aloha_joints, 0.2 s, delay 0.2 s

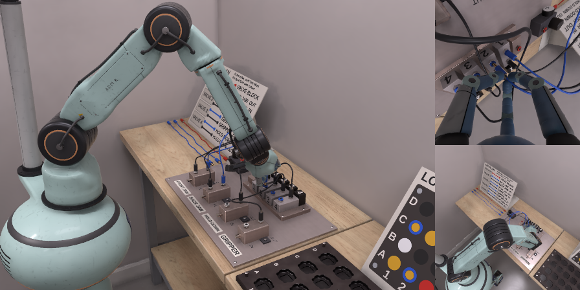R joints 37 36 113 81 45 -136, 506 -175 106, 58 40 -71, 63 33 70, 8, tips 0 -16 146, 9 5 147, -9 5 147. Torso joints 318. Camera -279 -1015 755, 53 73 -44, 81 -59 -2
[0.643, 0.631, 1.972, 1.410, 0.792, -2.368, 0.05, 0.000, -0.016, 0.146, 0.009, 0.005, 0.147, -0.009, 0.005, 0.147, 0.318]

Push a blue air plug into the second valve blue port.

[0.644, 0.638, 1.972, 1.416, 0.791, -2.378, 0.04, 0.000, -0.016, 0.147, 0.007, 0.004, 0.147, -0.007, 0.004, 0.147, 0.318]
